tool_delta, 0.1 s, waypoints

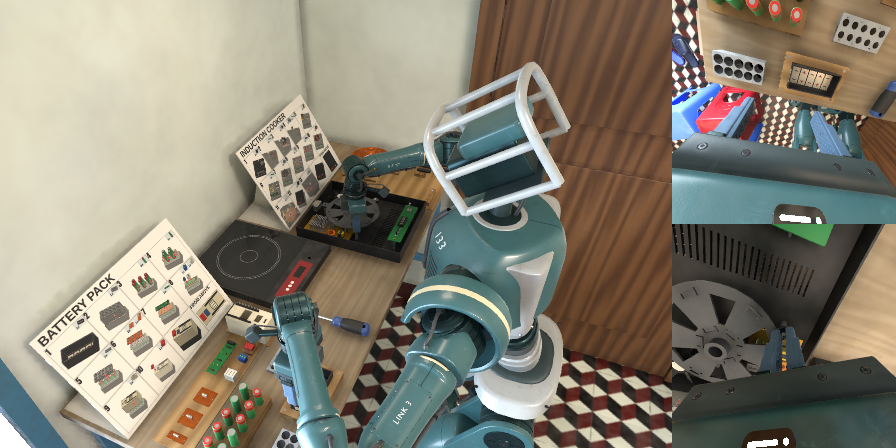R 20 997 1193, 0 100 -1, 12 -1 -99, 7. L -103 886 587, 0 100 1, 40 -1 91, 80. Base. Camera 1856, -3 64 77, 100 4 0

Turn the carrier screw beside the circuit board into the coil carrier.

R500500501500500522493 L501500500499500501500 B500500500
